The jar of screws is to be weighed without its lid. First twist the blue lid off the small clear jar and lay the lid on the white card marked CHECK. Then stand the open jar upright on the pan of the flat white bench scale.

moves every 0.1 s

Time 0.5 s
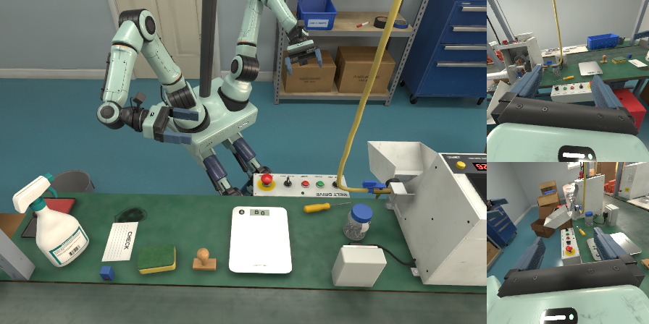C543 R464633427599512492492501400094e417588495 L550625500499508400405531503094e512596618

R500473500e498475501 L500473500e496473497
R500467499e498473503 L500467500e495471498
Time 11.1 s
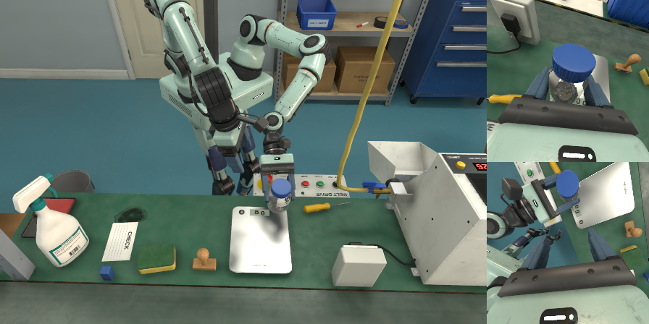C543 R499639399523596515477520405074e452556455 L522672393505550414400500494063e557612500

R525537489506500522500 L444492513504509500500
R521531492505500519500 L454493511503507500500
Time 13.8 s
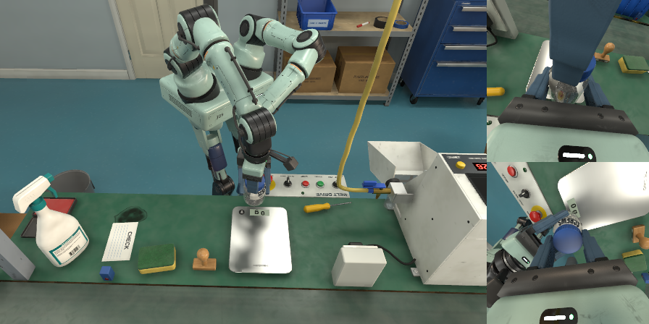C543 R506658398500598521480521404052e471571445 L506670397501553415400501499063e551606497

R499500500499443488500
R499500500499430486500
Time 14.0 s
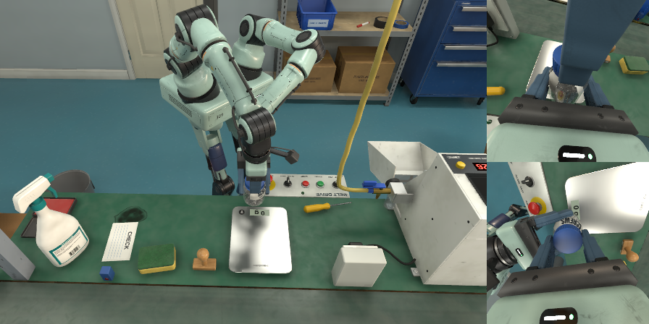C543 R506658398501598521510521403052e470571444 L506670397501553415400501499063e550606497

R499499500499425484500
R500499500500425485500
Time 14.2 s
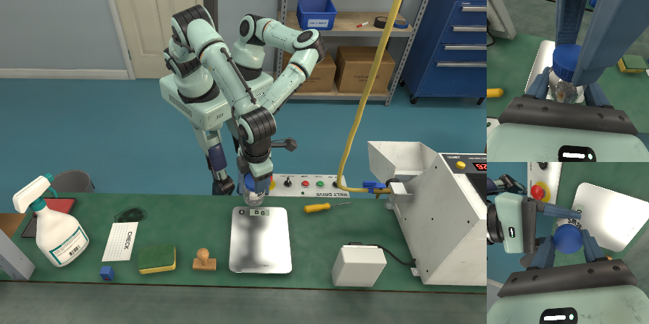C543 R506658398500598521550518415052e468572443 L506670397498553415400500502063e551607497

R500499499500426485500
R500500499500427485500
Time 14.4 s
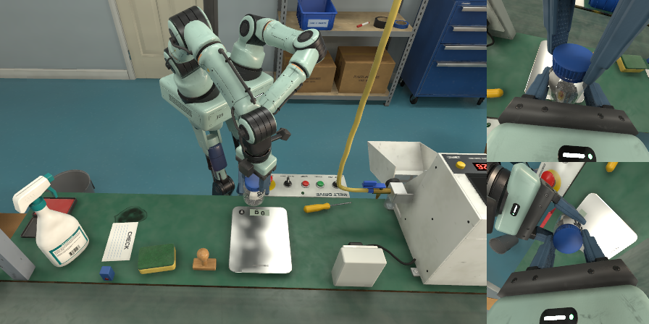C543 R506658398500598521580513442052e466572442 L506670397498553415400500502063e551607497

R500500499500427484500
R500500499499427484500
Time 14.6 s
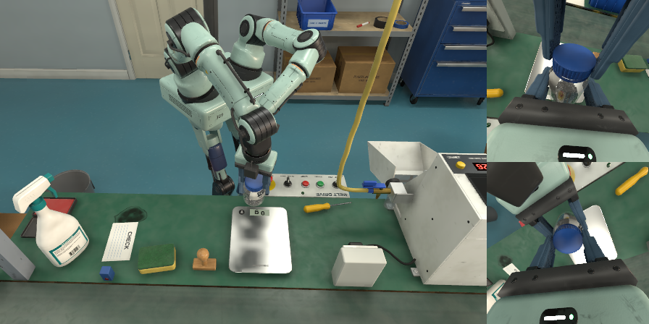C543 R506658398500598521597505477052e465573441 L506670397498553415400500502063e551607497

R500500499499426484500
R500500499499426484500
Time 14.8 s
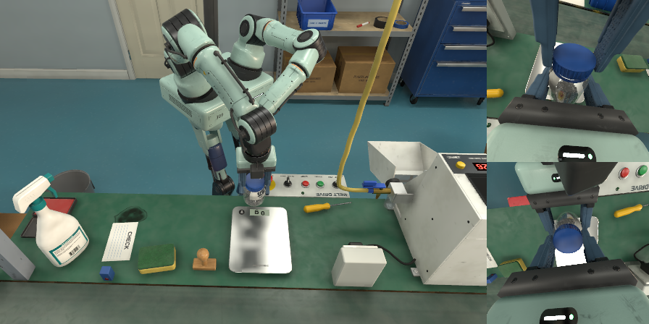C543 R506658398500598521599496516052e463573441 L506670397498553415400500502063e551607497

R500500499499426485500e487507493
R500500499499427485500
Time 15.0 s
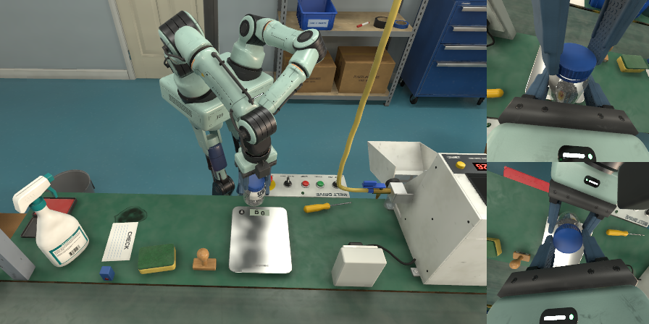C543 R506658398500598521584489553052e461574440 L506670397498553415400500502063e551607497

R500500499499427484500
R500499499499427484500
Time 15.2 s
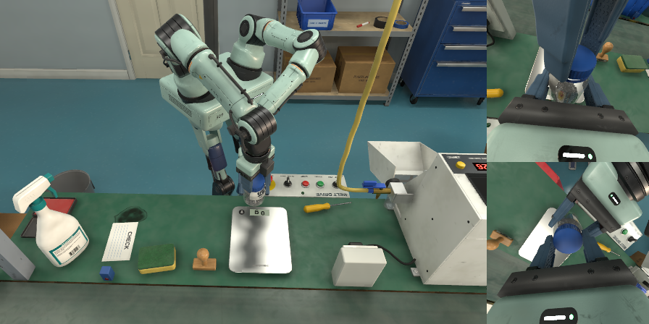C543 R506658398500598521556483581052e459576438 L506670397498553415400500502063e551607497

R500499500499426484500
R501499500499426484500
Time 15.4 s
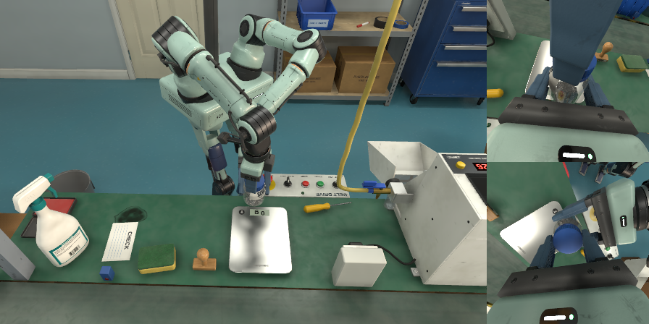C543 R506658397500598521519480596052e457577438 L506670397498553415400500502063e551607497

R501500500500426484500
R501500500500427485500
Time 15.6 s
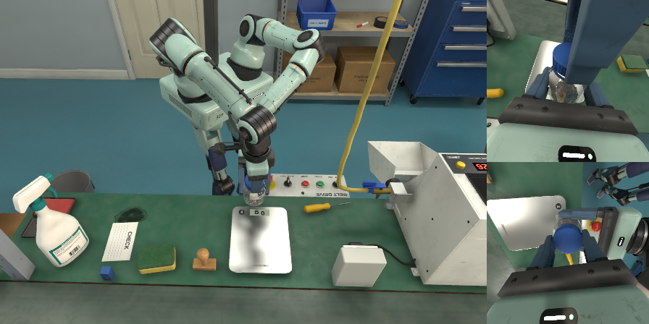C543 R506658397500598521478480595052e456578437 L506670397498553415400500502063e551607497

R501500500500427485500
R501500500499427484500
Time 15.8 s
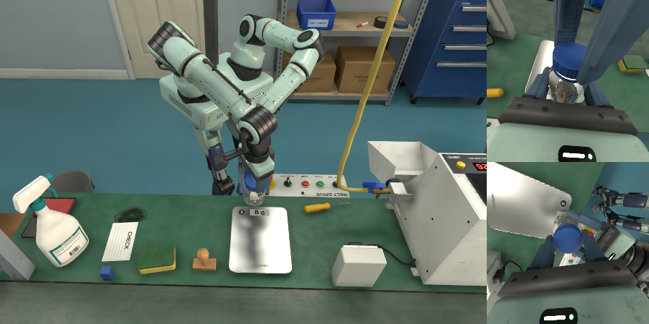C543 R506658397500598521442483580052e455579436 L506670397498553415400500502063e551607497

R500500500500427484500
R500499500500426484500e489510493
